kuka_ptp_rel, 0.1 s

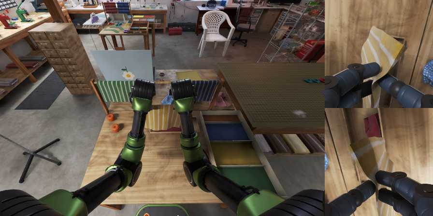R joints -20 28 118 -18 -98 -167, 599 -78 357, 17 -2 -99, -98 6 -17, 0, tips 0 -12 144, 12 4 146, -12 5 146. L joints -21 28 117 -19 -97 -166, 601 80 356, 17 1 -98, 98 7 17, 0, tips 0 7 144, 12 -7 146, -12 -8 145. Torso joints 677. Base. Head 0 48. Camera 115 5 881, 67 0 -74, 0 -100 0

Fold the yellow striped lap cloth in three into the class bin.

R: PTP_REL {A1 -0.01, A2 0.06, A3 -0.19, A4 0.00, A5 0.09, A6 0.03}
L: PTP_REL {A1 0.08, A2 0.03, A3 -0.14, A4 0.08, A5 0.09, A6 0.00}
SET_base({forward -2.0, left -20.0, turn_left 0.09})
